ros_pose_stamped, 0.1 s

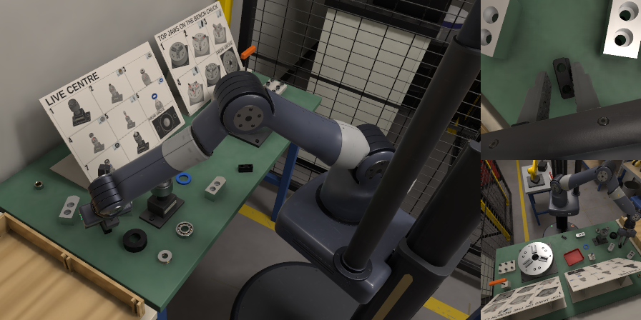R 463 488 37, 46 -9 -88, -19 -98 0, 25. Base. Camera -177 749 863, 47 -57 -67, -70 -71 11
pose: {position: {x: 0.4629, y: 0.4882, z: 0.0371}, orientation: {x: 0.966, y: -0.090, z: 0.242, w: 0.023}}
gripper: {position: 0.0254}
base: {forward: 0.0000, left: 0.0000, turn_left: 0.000}

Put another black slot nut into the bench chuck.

pose: {position: {x: 0.4647, y: 0.4872, z: 0.0332}, orientation: {x: 0.966, y: -0.090, z: 0.242, w: 0.023}}
base: {forward: -0.0001, left: 0.0000, turn_left: 0.000}
